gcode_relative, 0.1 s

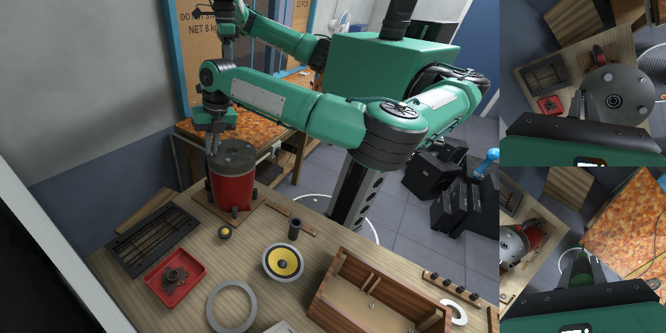R 499 -296 401, 0 0 -100, -26 -97 0, 29. L 669 -17 240, 14 -7 -99, -99 8 -14, 8. Base. Camera 837 516 602, -39 -69 -61, -88 46 4

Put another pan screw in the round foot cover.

T1 G91 G1 X0.0 Y0.0 Z0.0 A0.0 B0.0 C0.0 S0.0
T2 G91 G1 X0.1 Y-0.5 Z-1.5 A0.0 B0.0 C0.0 S0.0
